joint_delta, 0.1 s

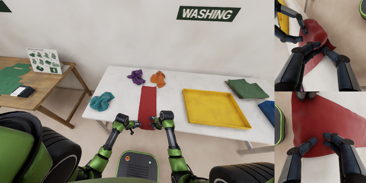R joints -12 -8 107 16 -109 -5, 430 -73 25, 40 40 -82, 85 16 50, 15, tips 0 -17 145, 12 16 146, -12 16 147. L joints -15 -17 111 10 -91 -46, 386 33 20, 31 -70 -65, -36 55 -76, 0, tips 0 9 145, 12 -7 146, -12 -6 146. Torso joints 642. Base. Head 8 52. Camera 106 11 861, 61 9 -79, 14 -99 0

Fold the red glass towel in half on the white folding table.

R500500499500502500503t500497501i500500500m500501499 L492506507502490513516t500508500i500492500m500490500 B500500500
